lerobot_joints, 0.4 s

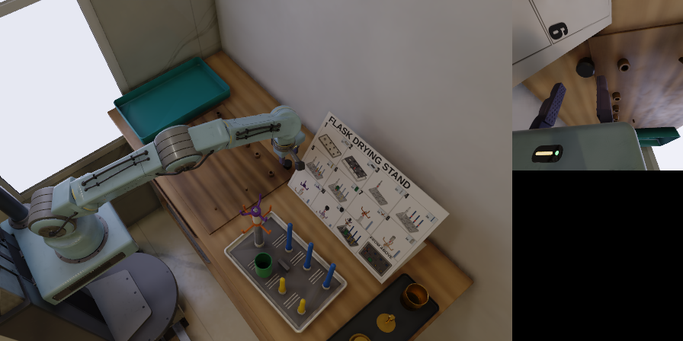R joints 26 62 24 57 -45 78 -121, 711 -186 68, 0 1 -100, -100 -9 0, 50. Torso joints 513. Base. Camera 246 -743 1145, 29 45 -84, 80 -60 -5
{"j1.pos": 26.3, "j2.pos": 62.1, "j3.pos": 24.5, "j4.pos": 56.6, "j5.pos": -44.9, "j6.pos": 77.6, "j7.pos": -121.2, "grip.pos": 70, "t1.pos": 512.7, "forward.pos": 0.0, "left.pos": 0.0, "turn_left.pos": 0.0}

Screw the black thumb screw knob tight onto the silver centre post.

{"j1.pos": 26.5, "j2.pos": 62.5, "j3.pos": 24.8, "j4.pos": 56.7, "j5.pos": -45.2, "j6.pos": 77.1, "j7.pos": -123.0, "grip.pos": 70, "t1.pos": 512.6, "forward.pos": 0.0, "left.pos": -0.1, "turn_left.pos": 0.0}
